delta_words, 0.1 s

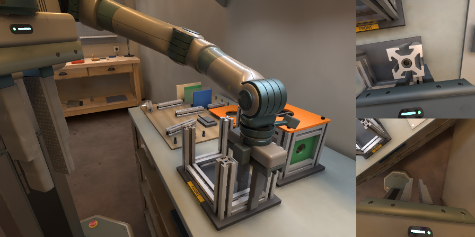R -153 149 193, 0 100 0, -32 0 -95, 20. L 158 388 379, 0 100 0, 40 0 -92, 29. Base. Camera 422, -1 41 91, 100 3 0

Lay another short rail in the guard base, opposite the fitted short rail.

R right 1 tipaway 0 L down 2 tipaway 0 open 15 B500500500
